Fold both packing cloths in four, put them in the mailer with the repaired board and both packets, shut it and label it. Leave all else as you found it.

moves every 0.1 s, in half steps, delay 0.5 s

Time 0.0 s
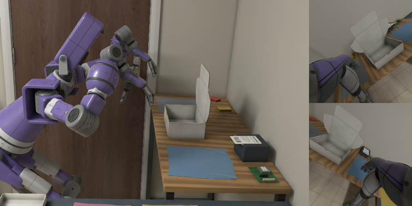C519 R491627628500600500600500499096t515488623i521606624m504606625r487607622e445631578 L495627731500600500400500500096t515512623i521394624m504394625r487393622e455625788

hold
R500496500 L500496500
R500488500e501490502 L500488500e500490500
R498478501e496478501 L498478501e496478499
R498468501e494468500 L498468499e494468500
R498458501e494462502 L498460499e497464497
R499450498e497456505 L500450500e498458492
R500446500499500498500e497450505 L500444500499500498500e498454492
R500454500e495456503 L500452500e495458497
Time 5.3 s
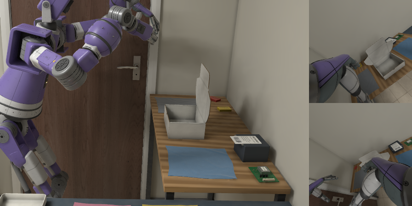C519 R492561667485522596590542505096t515488623i521606624m504606625r487607622e434587579 L495572731500600500400500500096t515512623i521394624m504394625r487393622e448574782

R540512496590488640500e486558516
R537512490589484634500
R537510490586486624500
R532492487573498599500
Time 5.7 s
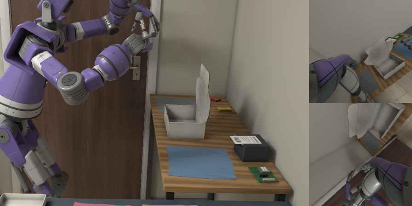C519 R499563675504442581523580556096t515488623i521606624m504606625r487607622e436602584 L495572731500600500400500500096t515512623i521394624m504394625r487393622e448574782

R534490479563508583500
R542508464552514573500
R551538451549518576500
R550562447547520577500e495514505
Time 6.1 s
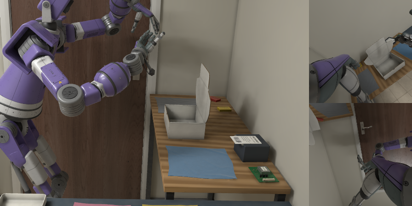C519 R511566672568438539461514591096t515488623i521606624m504606625r487607622e433615588 L495572731500600500400500500096t515512623i521394624m504394625r487393622e448574782

R541576450542522574500
R527582454540522572500
R513586462539520570500
R500588467536520567500
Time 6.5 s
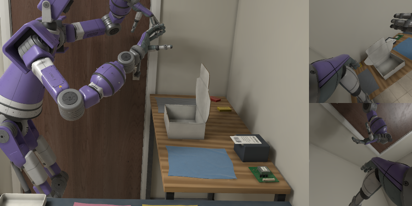C519 R521569665597479513478451584096t515488623i521606624m504606625r487607622e432621591 L495572731500600500400500500096t515512623i521394624m504394625r487393622e448574782

R489586472531520562500
R479582476525520557500e494504502
R474578480523520556500e496502499
R471568483520518551500e498502501
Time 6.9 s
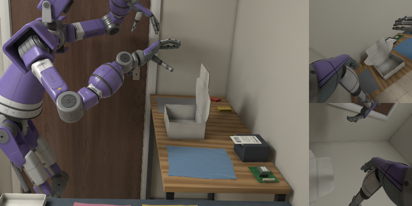C519 R528588654595533500525427563096t515488623i521606624m504606625r487607622e431623592 L495572731500600500400500500096t515512623i521394624m504394625r487393622e449574782

R468562488516516545500e498504501
R466554488513516540500
R468548488510514537500
R472542487508512531500
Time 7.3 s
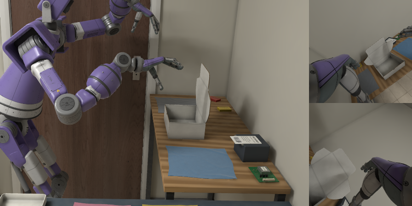C519 R524608649571571500565435540096t515488623i521606624m504606625r487607622e429626592 L495572731500600500400500500096t515512623i521394624m504394625r487393622e448574782

R476538486505510528500
R480532487504508522500
R485520491502504516500
R493510496500502508500
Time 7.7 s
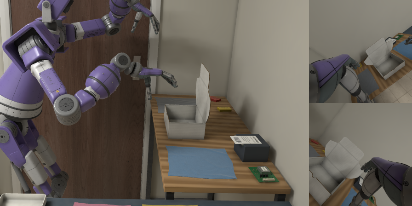C519 R516622646545589503587456524096t515488623i521606624m504606625r487607622e428627592 L495572731500600500400500500096t515512623i521394624m504394625r487393622e448574782

R498502499
hold
hold
L500514492499498498500t500499500i500501500m500502500r500502500e495500505
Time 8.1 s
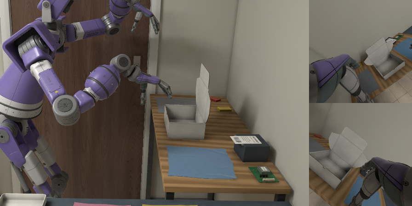C519 R510629644528596505595472516096t515488623i521606624m504606625r487607622e428627592 L495572731500600500400500500096t515512623i521394624m504394625r487393622e448574782

L499532480501498496500t500493501i500507501m500507500r500507500e490498511
L498552468500496494500t500489501i500512501m500512500r500512500e488496516
L497566457500494492500t500485501i500514501m500512500r500512500e488492516
L494570452500494492500t500487500i500512500m500512500r500512500e492490508
L491568451500494492500t500488500i500511500m500512500r500512500e503498495
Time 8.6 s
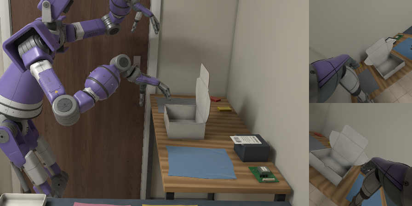C519 R510630643526597504595474516096t515488623i521606624m504606625r487607622e427627592 L495572731500600500400500500096t515512623i521394624m504394625r487393622e448574782

L493566450500494492500t500494500i500504500m500511500r500511500e514516484
L495572448500494492500t500494500i500505500m500505500r500505500
L496570447501494489500t500497500i500502500m500500499r500503500
L496578447502494491500t500487499i500507499m500502499r500501500
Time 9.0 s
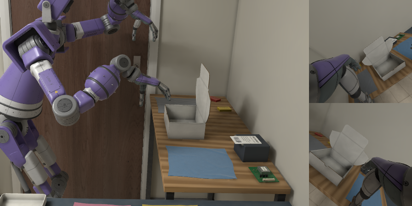C519 R510630643526597504595474516096t515488623i521606624m504606625r487607622e427627592 L495582725504600501400504497079t515500624i521407626m504405625r488405622e446573785

L493574448499494490500t500499500i500501500m500501500
L491574449499494490500t500491499i500506499m500505500
L493572450502494491500t500505500i500499500m500500501e526534456
L498572453502494491500i500498500e523532453
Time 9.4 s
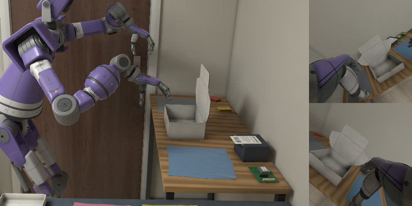C519 R510630643526596504595474516096t515488623i521606624m504606625r487607622e427627592 L494596714511599501401511493057t515489624i521417626m504418625r488418622e449575782

L499566457500496492500e517534456
L497556464500496492500e513532462
L496546470
L498528478501498496500
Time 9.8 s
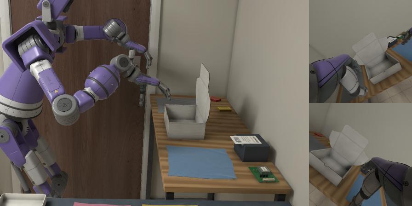C519 R510630643526596504595474516096t515488623i521606624m504606625r487607622e427627592 L493612703518598503402518488046t515482624i521421625m504420625r488419622e454584773

L501514487
L501504498
hold
hold
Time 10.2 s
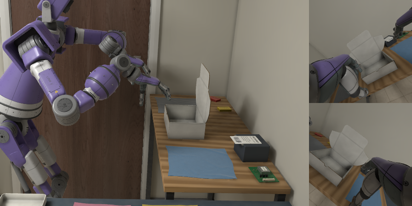C519 R510630643526596504595474516096t515488623i521606624m504606625r487607622e427627592 L492626694524597504404524485051t515486624i521420625m504419626r488419622e458591764

hold
B505497498
B514491495
B525484490
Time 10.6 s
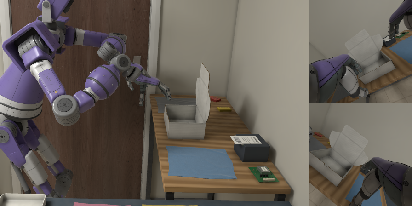C519 R510630643526596504595474516096t515488623i521606624m504606625r487607622e427627592 L492630690526597505405526484052t515486624i521420625m504419626r488419622e459593760

B535478487
B543473484
B548469482
B552467480
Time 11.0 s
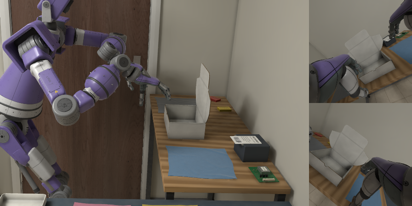C519 R510630643526596504595474516096t515488623i521606624m504606625r487607622e428627591 L493630690526597504405526484052t515486624i521420625m504419626r488419622e460593760

B555464478
B555464478
B555464478
L499500498 B550468481
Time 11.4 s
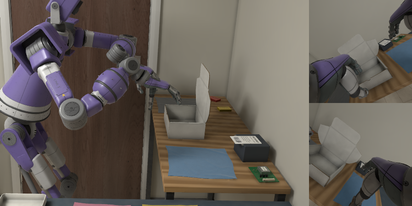C519 R522630629526596503596474512096t515488623i521606624m504606625r487607622e438627581 L507630677526597504404526488052t515486624i521420625m504419626r488419622e476593748

B545471483
B539475485
B531481488
B521487491
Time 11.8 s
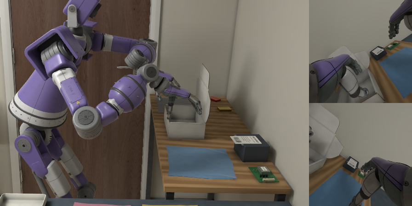C519 R541630604526596502596474506096t515488623i521606624m504606625r487607622e454627561 L529630653526597502404526494052t515486624i521420625m504419626r488419622e503593726

B510493496
hold
hold
hold
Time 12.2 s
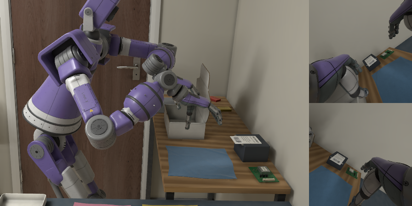C519 R556630582526597500597474501096t515488623i521606624m504606625r487607622e467627544 L547630632526597501403526499052t515486624i521420625m504419626r488419622e524593706

hold
hold
hold
hold
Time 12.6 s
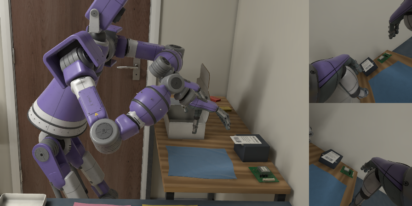C519 R560630576526597500597474500096t515488623i521606624m504606625r487607622e470627539 L551630625526597500403526500052t515486624i521420625m504419626r488419622e530593700

R492512502501500502500t500503501i500497501m500497500r500497500 L496512501501500502500
R486528504499500504500t500508501i500492501m500491500r500491500 L494526502499500504500
R481546505500500508500t500512501i500489501m500488500r500488500 L488542501500500508500
R475556507501500510500t500512500i500488500m500488500r500488500 L482554501501500510500
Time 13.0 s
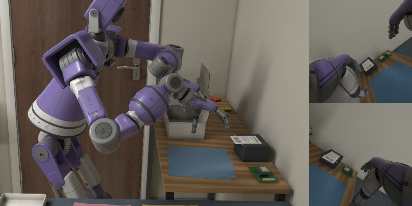C519 R560630576526596500596474500096t515488623i521606624m504606625r487607622e470627539 L551630626526597500403526500052t515486624i521420625m504419626r488419622e530593700

R471562510501500510500t500511500i500489500m500488500r500488500 L481562499501500510500
R470562512501500510500t500512500i500489500m500488500r500488500 L484564500499500511500e493528504
R466562511499500511500t500505500i500498500m500499500r500494500 L482566503499500511500
R468562511499500511500t500516499i500493500m500497500r500496500 L482564501499500511500
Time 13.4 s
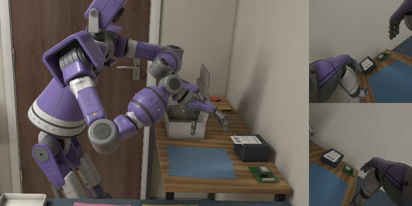C519 R559633576525597500597475500095t515492624i521601625m504602625r488603622e469628539 L550633626525597500403525500052t515486624i521420625m504419626r488419622e530595700

R468564511501502512500t500503500i500496500m500495500r500497500 L482564501501502510500
R469568508501502512500t500501500m500495500 L482562501501502510500
R467566509499500511500t500503500i500497500m500499500 L484566502501500510500e490528503
R467562509499500511500t500499500i500499500m500499500 L484566500499500511500e490526501
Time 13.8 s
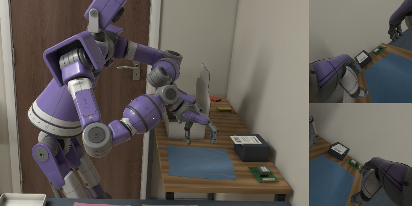C519 R552646578518598500598482500064t515507624i521586626m504586625r488586622e463632540 L546646626517599500401517500052t515486624i521420625m504419626r488419622e528601700

R471552508501500510500 L485558500499500511500e490524501
R475546507500500508500i500501500 L486550502500500508500
R481534505500500506500 L491536504500500506500
R486526504t500499500 L493526504499500504500
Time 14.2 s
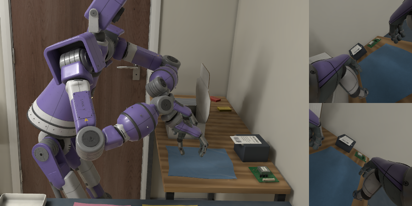C519 R545659581509600500600491499051t515515624i521581626m504581625r488581622e457636540 L542659626509600500400509501052t515486624i521420625m504419626r488419622e526609701

R495512503501500502500 L497512503
hold
R500500500
hold
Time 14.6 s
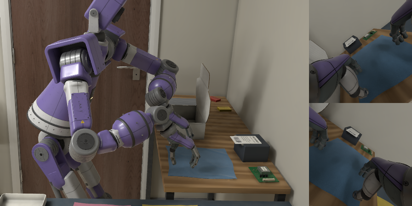C519 R539671582503600500600497499051t515514624i521580626m504581625r488581622e452638541 L539672626502600500400502501052t515486624i521420625m504419626r488419622e524614701

L500500500
R500504500 L500502500
R500506500 L500506500
R500508500 L500508500
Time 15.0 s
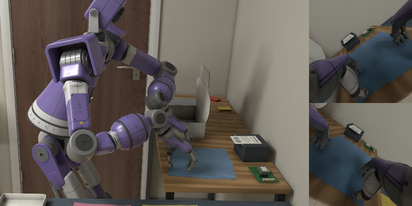C519 R537674583500600500600500499052t515514624i521580626m504581625r488581622e451639542 L538675627500600500400500501052t515486624i521420625m504419626r488419622e523616702

R500506500 L500506500
R500506500 L500506500
R500506500 L500506500
R500508500 L500508500
R500508500 L500508500
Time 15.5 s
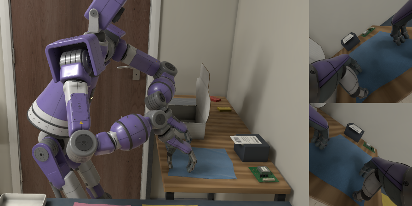C519 R537675583500600500600500499052t515514624i521580626m504581625r488581622e450639542 L538676627500600500400500501052t515486624i521420625m504419626r488419622e523616702

R500506500
R500508500
hold
hold
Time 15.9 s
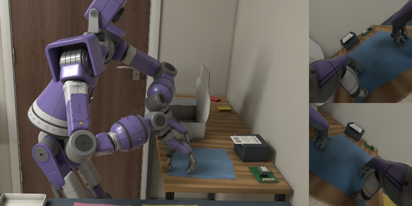C519 R537676583500600500600500499052t515514624i521580626m504581625r488581622e450639542 L538677627500600500400500501052t515487624i521420625m504420625r488419622e522617702

Lt500500501
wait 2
Rt500505500i500495500m500495500r500495500 Lt500495500i500505500m500505500r500505500
R500506500
Ri500495500m500495500r500495500 L501506502i500505500m500505500r500505500
Rt500505500i500495500m500495500r500495500 L501506502t501495500i500505500m500505500r500505500
Ri500494500m500495500r500495500 Lm500505500r500505500
Rt500504500i500494500m500495500r500495500 Lt501495500i500504500m500505500r500505500
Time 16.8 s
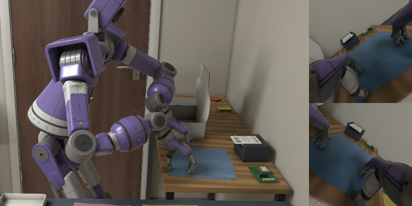C519 R537677583501600500600499499052t515513624i521580626m504580625r488581622e450640543 L538677627500600500400500501052t515486625i521420625m504420625r488419622e522617702

Rt500505500i500494500m500495500r500495500 Lt500494500i500504500m500505500r500505500
Ri500494500m500495500r500495500 Li500504500m500505500r500505500
Rt500505500i500494500m500495500r500495500 Lt500494499i500504500m500505500r500505500
Rt500506500i500494500m500495500r500495500 Lt501493499i500504500m500505500r500505500
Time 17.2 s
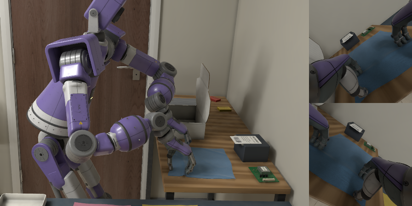C519 R537677583501600500600499499044t515516624i521575626m504574625r488575622e450640543 L538677627500600500400500501044t514485625i521426625m504425625r488425622e522617702

Ri500493500m500495500r500495500 Li500504500m500505500r500505500
R499506498t500506500i500493500m500495500r500495500 Lt500495500i500504500m500505500r500505500
Rt500506500i500493500m500495500r500495500 Lt500496500i500504500m500505500r500505500
Rt500506500i500493499m500495500r500495500 Lt500496500i500504500m500505500r500505500
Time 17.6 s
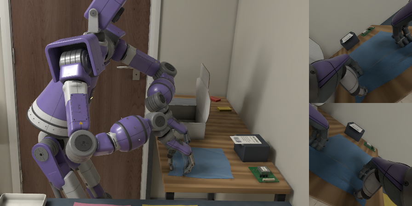C519 R537677583501600500600499499034t515519624i521568626m504568625r488568622e450640543 L537677627500600500400500501036t514482625i521431625m504432625r488432622e522617702

R500506500t500507500i500492499m500495500r500495500 Lt500495500i500504500m500505500r500505500
Rt500507500i500493500m500495500r500495500 Lt500495500i500504500m500505500r500505500
Rt500507500i500494500m500495500r500495500 Lt500495500i500504500m500505500r500505500
Rt500508500i500494499m500495500r500494500 Lt500494500i500504500m500505500r500506500
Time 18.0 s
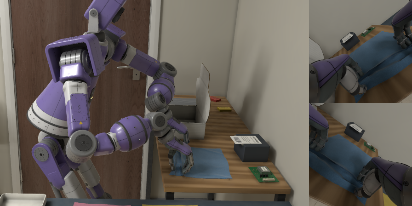C519 R537677583501600500600499499023t515523625i521561626m504562625r488562622e450640542 L538677627500600500400500501024t515476624i521436625m504438625r488438622e522617702

Rt500508500m500495500r500494500 Lt500494500i500504500m500505500r500506500
Rt500509499m500495500r500495500 Lt500494500i500504500m500505500r500505500
Rt501508498i500498499m500499499 Lt500494500i500504500m500505500
Rt501512496i499494498m500497498 Lt500494500i500505500
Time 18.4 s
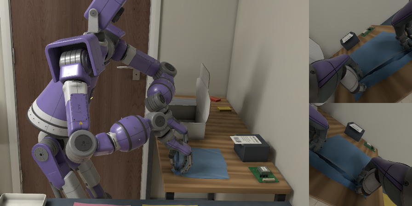C519 R537677583500600500600500499009t515529625i521552626m504555625r488555622e450640543 L538677627500600500400500501015t515472624i521441625m504444625r488445622e522617702

Rt502516495i499492497m500496498 Lt500493500i500505500
Lt500496499
Lt500491498i500504499m500503499
Lt500486496i499507498m500504498
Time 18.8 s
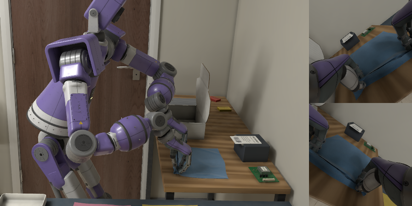C519 R537676583500600500600500499000t514534626i521548625m504549626r488548622e450640543 L538677627500600500400500501004t515467625i521446625m504450625r488452622e522617702

Lt501484495i499508497m500504498
hold
Lm501504498
hold
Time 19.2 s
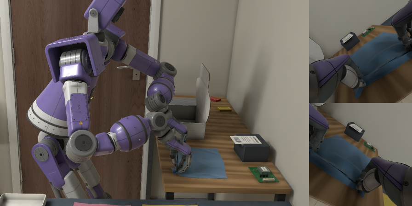C519 R537676583501600500600499499000t515535625i521548625m504549625r488547622e450640543 L538677627500600500400500501000t515465626i521449626m504452626r488453622e522617702

hold
hold
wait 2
R500500500 L500502500
R502492499t502521493i498490496m501496498 L502494499t501480493i499509496m501505497
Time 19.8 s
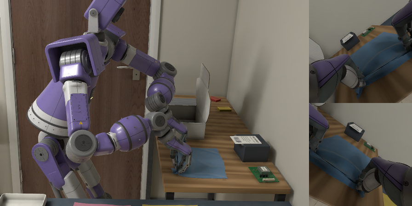C519 R537676583501600500600499499000t515535625i521548625m504548625r488547622e450640543 L538677627500600500400500501000t516464625i521451625m504453626r488453622e522617702

R506480498t502522492i498489495m501495497 L506480500t501478492i499510496
R508468498 L509468502501500502500
R510464499501500502500 L513464501m500505497
R512464499499500504500 L517466502501500504500
R519466501499500504500 L521468503501500504500
R525470502499500504500 L526472504501500504500
R529476501500500506500 L530476503499500504500e509476504
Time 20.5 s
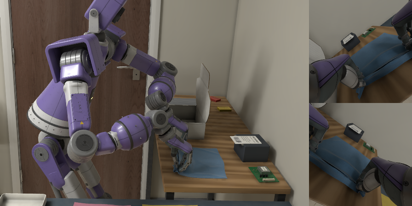C519 R538674583501600500600499499000t514536625i519549625m504548625r488547622e451639542 L538674627500600500400500501000t516464625i520451625m505454625r488453622e523616702

R533482502500500506500 L534480497500500506500e508476500
R537484501502500506500 L536484497500500506500e506482498
R539486500502500506500 L537486499500500506500e506486498
R540494502500500506500 L537494499500500506500e504490499
